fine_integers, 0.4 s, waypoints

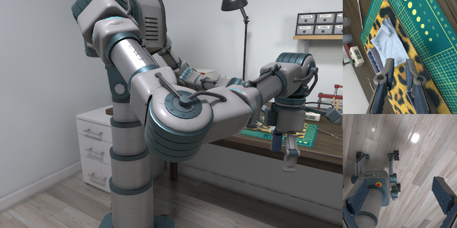R 451 -238 868, 0 0 -100, 0 -100 0, 96. L 537 263 807, 68 24 -69, -64 -24 -73, 18. Base. Camera 260 -819 1151, -12 95 -29, 99 13 0
45109,-23826,86761,31411,5,-36,9600,53692,26320,80717,-19789,13797,-6023,1810,0,0,0

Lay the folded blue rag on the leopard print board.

45126,-23844,86761,31409,5,-17,9600,53315,26095,87398,-21658,15120,-4457,1810,60,-37,-8
